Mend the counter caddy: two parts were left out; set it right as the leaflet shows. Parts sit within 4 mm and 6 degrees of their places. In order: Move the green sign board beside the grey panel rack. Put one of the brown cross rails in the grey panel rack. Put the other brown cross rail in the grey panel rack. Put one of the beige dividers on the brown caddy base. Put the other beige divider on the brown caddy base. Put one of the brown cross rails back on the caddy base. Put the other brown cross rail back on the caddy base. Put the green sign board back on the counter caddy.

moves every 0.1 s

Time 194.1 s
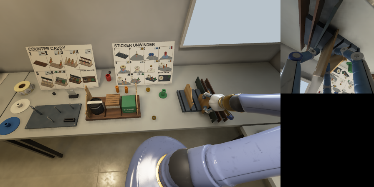C553 R599659353500584555400505493044t500470647i526515647m474515647e585545267

R500499502497500500500
R500499503493500500500e484492520
R499498506489501500500
R499496507486501499500
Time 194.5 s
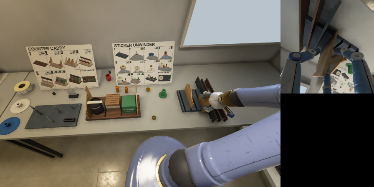C553 R598659354500588547400504493044t500470647i526515647m474515647e579542275

R499495509484501498500
R500495509483501498500
R500495509482502499500
R500496509481502498500
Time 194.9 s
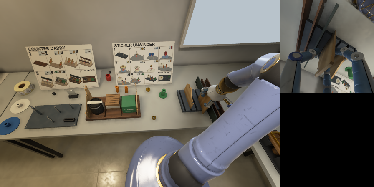C553 R598658357502597524400504494044t500470647i526515647m474515647e568541291

R500497509481501498500
R500498509482501498500
R500501509482501498500
R499504509481500498500
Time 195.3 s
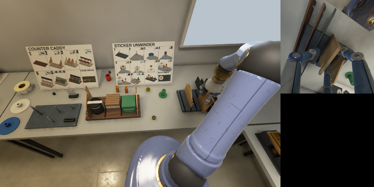C553 R599657360505600496400505494044t500470647i526515647m474515647e566546303

R499506510481500499500
R499506510482500499500
R500507510483500499500
R499507510483500499500
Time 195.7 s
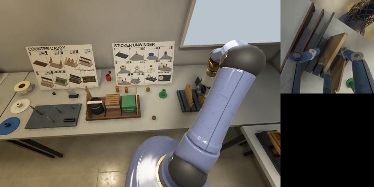C553 R599659363507595469400505492044t500470647i526515647m474515647e567558318

R500507509482500499500
R500507509482500499500
R499507508484500499500
R499506507486500499500
